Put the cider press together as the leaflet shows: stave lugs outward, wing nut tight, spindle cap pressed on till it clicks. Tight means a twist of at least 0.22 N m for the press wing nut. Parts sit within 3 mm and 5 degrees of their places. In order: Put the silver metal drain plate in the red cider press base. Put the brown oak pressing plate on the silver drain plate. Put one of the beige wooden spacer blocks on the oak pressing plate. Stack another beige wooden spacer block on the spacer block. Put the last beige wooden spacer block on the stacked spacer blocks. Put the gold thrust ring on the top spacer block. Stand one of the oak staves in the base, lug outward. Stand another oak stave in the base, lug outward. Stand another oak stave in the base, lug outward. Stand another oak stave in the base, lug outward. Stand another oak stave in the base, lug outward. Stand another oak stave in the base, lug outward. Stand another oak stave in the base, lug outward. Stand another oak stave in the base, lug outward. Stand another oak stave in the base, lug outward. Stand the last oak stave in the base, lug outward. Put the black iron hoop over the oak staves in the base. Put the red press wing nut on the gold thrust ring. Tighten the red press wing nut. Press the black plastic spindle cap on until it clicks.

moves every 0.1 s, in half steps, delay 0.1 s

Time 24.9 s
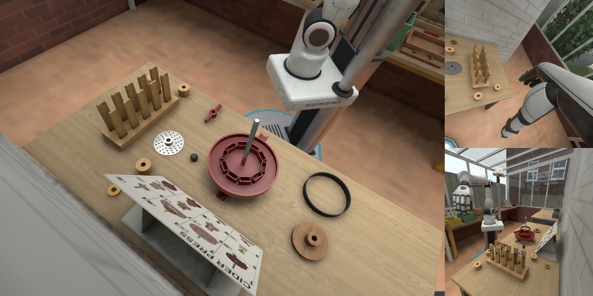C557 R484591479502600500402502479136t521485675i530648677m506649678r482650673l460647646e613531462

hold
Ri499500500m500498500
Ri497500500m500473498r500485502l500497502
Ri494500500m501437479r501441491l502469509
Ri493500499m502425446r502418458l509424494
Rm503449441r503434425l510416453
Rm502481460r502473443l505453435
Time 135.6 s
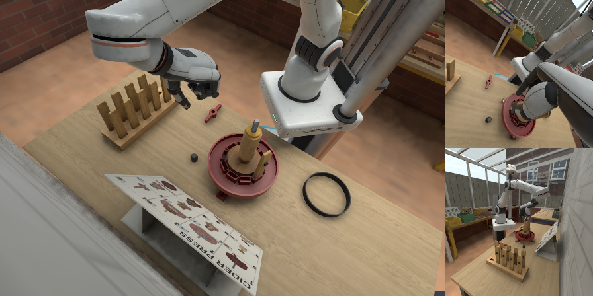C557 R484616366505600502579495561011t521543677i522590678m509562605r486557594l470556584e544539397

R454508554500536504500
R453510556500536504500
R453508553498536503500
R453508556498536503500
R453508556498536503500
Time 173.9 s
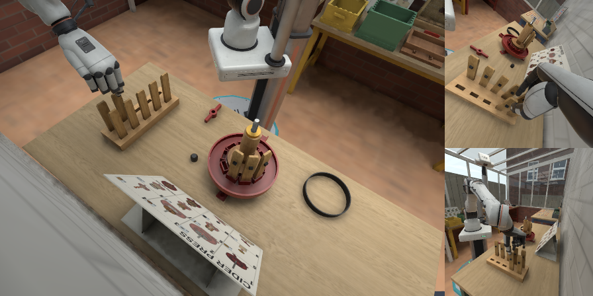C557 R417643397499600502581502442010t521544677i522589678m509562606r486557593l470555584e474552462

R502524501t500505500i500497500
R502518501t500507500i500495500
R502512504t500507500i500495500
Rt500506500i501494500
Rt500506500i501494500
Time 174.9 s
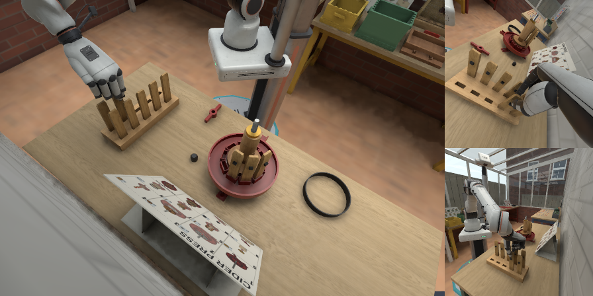C557 R417649397499600502581502442000t521554677i523582678m509561602r486557591l470556582e473553461

Rm500500495r500500496l501501496
R502494501t501514495r500501496
R501474503m500500496r500501496l500501497
R501452503m500500496r500501496l500501497
R505432499502498504500
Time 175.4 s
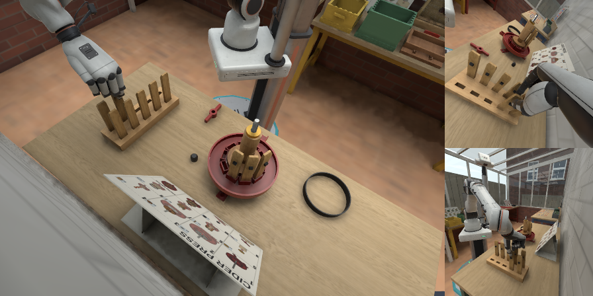C557 R417645397499600502581502442000t522554676i524582678m509562595r486558585l470557577e473553462

R510424494506496506500m500500496r500501496l500501497
R520410486510490511500
R527402481514486515500m500501497r499502498l500501498
R536398477517484519500
R545402475515484518500t502514495m500502498r499502499
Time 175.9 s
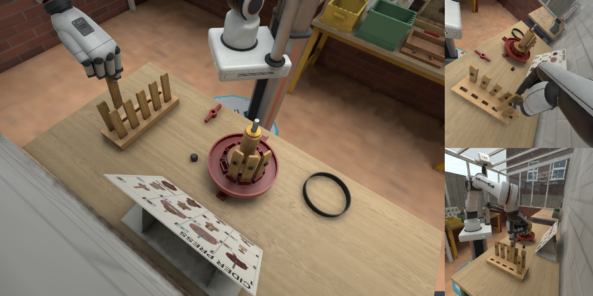C557 R421623394488599509585515449000t521554676i524582678m509562590r486559580l469559573e481546461

R554410471514482515500
R563418467513480514500
R575436463509478512500
R584450459506476506500
R588470456503476499500
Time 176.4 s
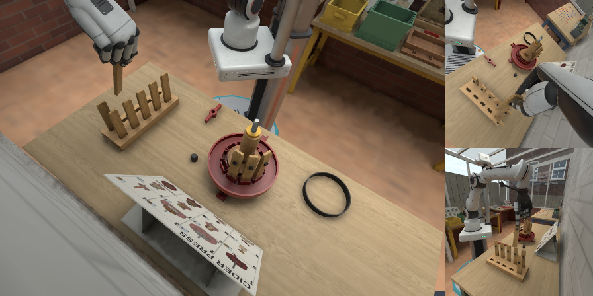C557 R437602384472595515589531468000t521554676i524582678m509564589r485561580l469559572e494540458

R592486454500476496500
R593500455499478495500
R592506454498478492500
R592512454497478489500
R590516453496480486500
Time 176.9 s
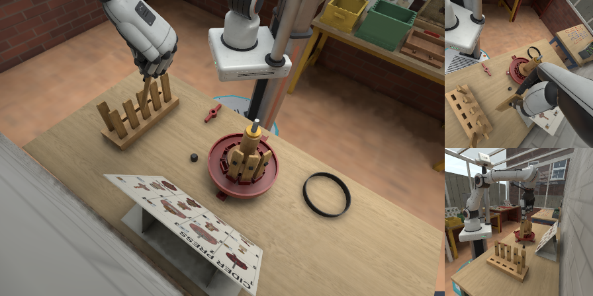C557 R462600371473596508595528488000t521554676i524582678m509564589r485561580l469559572e502539453

R586520455496480486500
R586524455497478485500t503514496
R585526457499480486500
R585528457497480485500
R585530457497480485500
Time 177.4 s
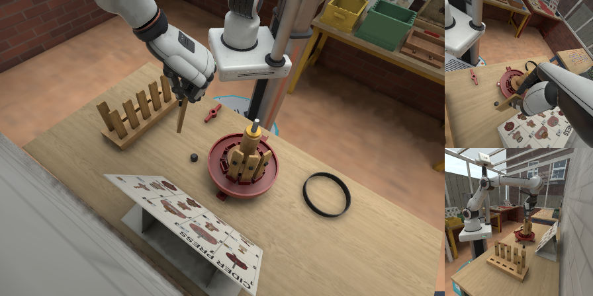C557 R486607357484599503598516507000t522554676i524582678m509564589r485561580l469559572e506543444

R583534456497480485500
R582538455499480486500
R578540457499482486500
R570546464499484486500
R556550472500488488500
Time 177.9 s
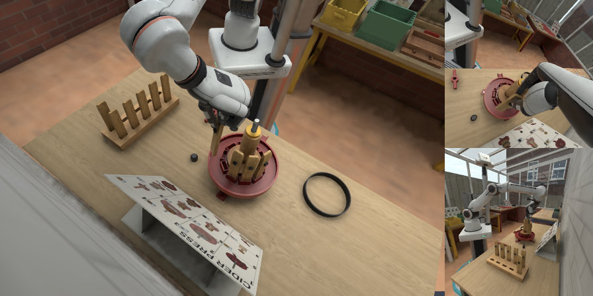C557 R508617345496600501597503525000t522554676i524582678m509564589r485561580l469559572e510553432

R531546486
R509532496498498496500
R499514502
R498504503
hold
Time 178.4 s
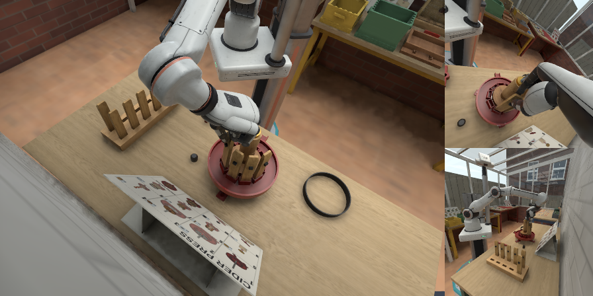C557 R514627341501600502596499529000t522554676i524582678m509564589r485561580l469559572e511559427

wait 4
R499498502
hold
hold
hold
R501500503
R502504504
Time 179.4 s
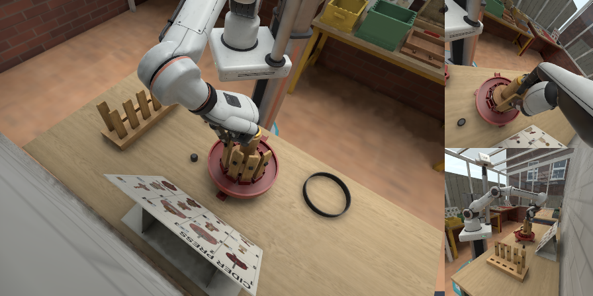C557 R513627341501600501596499529000t522554676i524582678m509564589r485561580l469559572e511558427

R503508502500502500500
R503508502
R503508502
R502508504t504514495i501486495
R501510503
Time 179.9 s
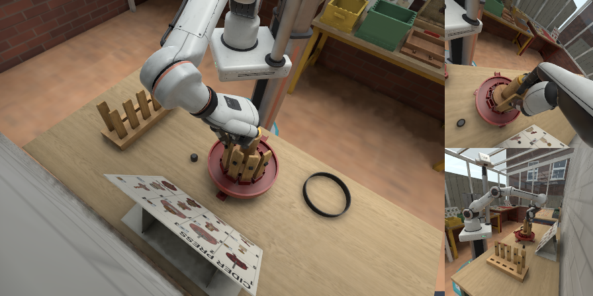C557 R514629341501600501596499528000t522554676i524582678m509564589r485561580l469559572e511558427

R499510502
R499510502
R499510502
R499510502
R499510502
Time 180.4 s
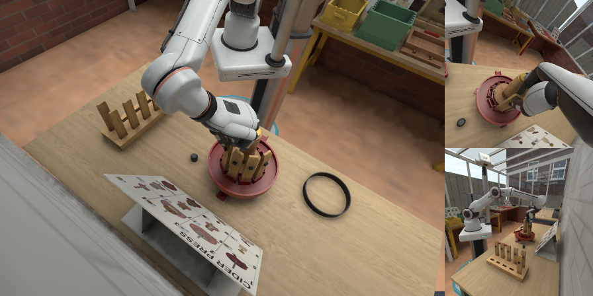C557 R514633341501600501596499528000t522554676i523582678m509564589r485561580l469559572e511559426

R501510503
R501510503
R501510503501500498500t502507498i501493498
R499510502t500501500i500499500
R499506502t500499500i500501500
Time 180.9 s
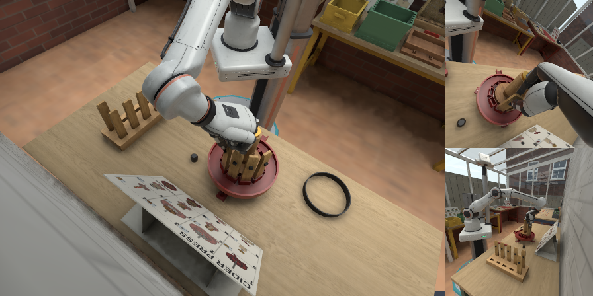C557 R514636341502600502596498528000t522553676i523582678m509564589r485561580l469559572e511560426

Rt500499500i500501500
R501500503t501498500i500502500
Rt500498500i499502500
hold
Rt500497500i500501500m500498504r500499502l501498503
Rt500497500m500499506r501495505l501496504
R498484503m500497507r500498508l501498507
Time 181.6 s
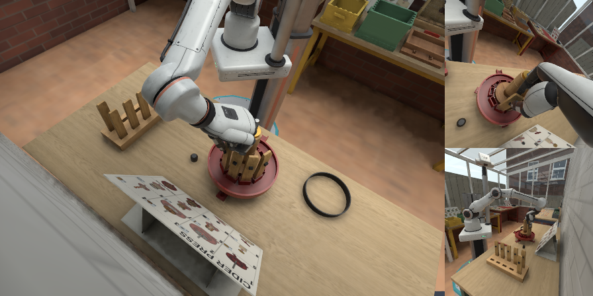C557 R514636341502600502596498528003t522549677i522585678m509563590r486560580l469559573e511561425

R496458502m500499509r500499505l500499505
R476440509499508502500t499496500i499504500m500500506r500500503l500500503
R446442524499518502500m500500504r500500503l501500502
R418458538499524502500m499500503r500500503l501500502
R403474543499526502500t500499500m499500503r500500503l501500502
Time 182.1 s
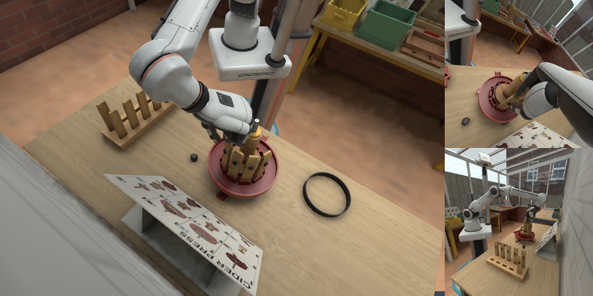C557 R508626343501600501597499522009t521544677i522589678m509561601r486557589l469556580e509556429

R401488542502526501500m500501503r500500503l500500503
R400496541502526501500r500500503
R400500541501524503500
R399502543501524503500
R400506544501524503500
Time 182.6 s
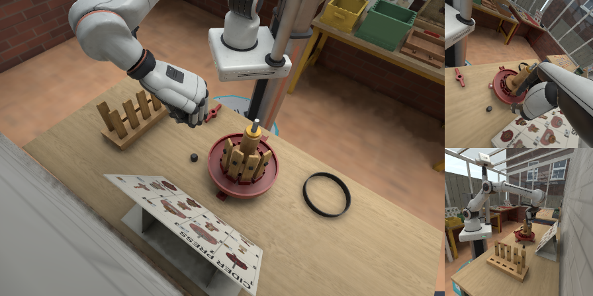C557 R481623355500600501600500498011t521544677i522590678m509562605r486557594l469556584e499550440

R402508545501524503500
R401506547501524503500
R403506543499524502500
R401508542499524502500
R401510542501522503500
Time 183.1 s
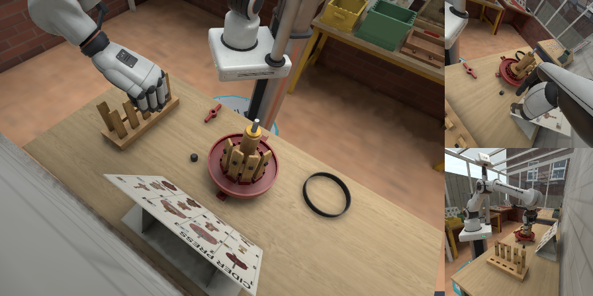C557 R450626368500600501596500473011t521544677i522590678m509562605r486557594l469556584e486551448

R400512544501522503500
R404514541501524503500
R401518542500524504500
R402522540500522504500
R411528538501520503500
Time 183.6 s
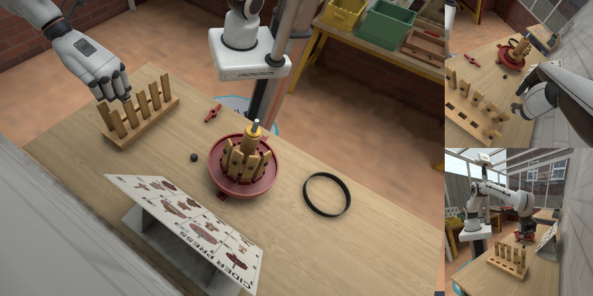C557 R426629378500600502589501454011t521544677i522590678m509562605r486557594l469556584e476557452

R423538534501518503500
R445542523500514504500
R477538512
R498524503
R503510499499500502500
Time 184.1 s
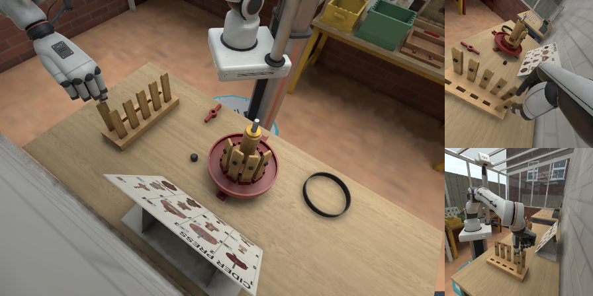C557 R408639385500600502581502442011t521544677i522590678m509562605r486557594l469556584e466566455

R502500501
hold
hold
hold
hold
R504498500
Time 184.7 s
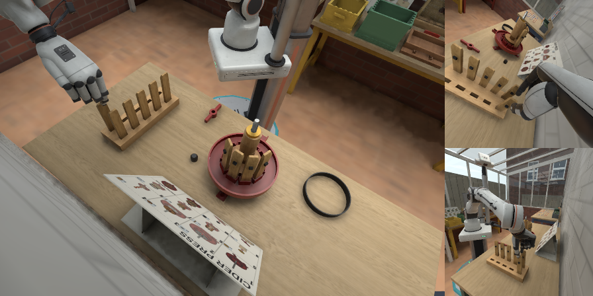C557 R408641385499600502581502442011t521544677i522590678m509562605r486557594l469556584e466565455

hold
hold
hold
R501510503
R502522501
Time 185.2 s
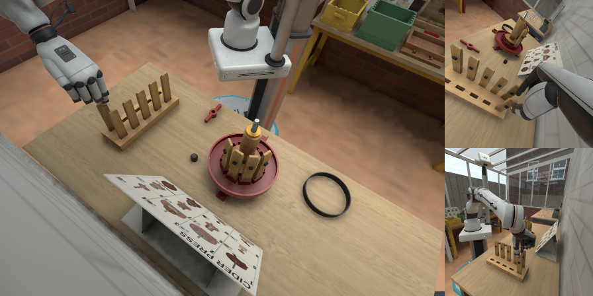C557 R408641385499600502581502442011t521544677i522590678m509562605r486557594l469556584e467565455

R502528501
R501526503t500503500i500497500
R501518503t500505500i500495500
R501512503t500505500i500494500
Rt500504500i501494500
